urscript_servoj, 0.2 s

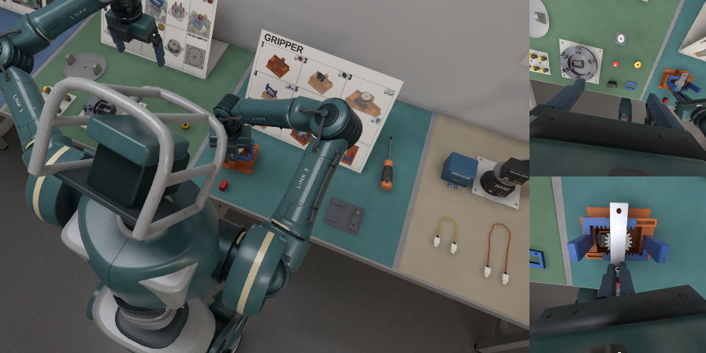R joints 115 6 -120 103 -69 60 61, 380 12 70, -1 -1 -100, 39 -92 0, 8. L joints 117 56 -93 94 -72 109 -138, 444 302 282, -1 0 -100, 1 -100 0, 110. Torso joints 330. Base. Camera -153 -279 1040, 46 16 -87, 40 -92 4
servoj([2.0001, 0.1096, -2.1025, 1.7953, -1.1979, 1.0512, 1.0696]) # right
rq_move(237) # right
servoj([2.0436, 0.9702, -1.6150, 1.6467, -1.2633, 1.8990, -2.4097]) # left
rq_move(0) # left
set_torso([0.330])
set_base([0.000, 0.000, 0.0000])

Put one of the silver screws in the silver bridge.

servoj([2.0494, 0.0738, -2.1576, 1.7937, -1.1389, 0.9967, 1.5631]) # right
rq_move(255) # right
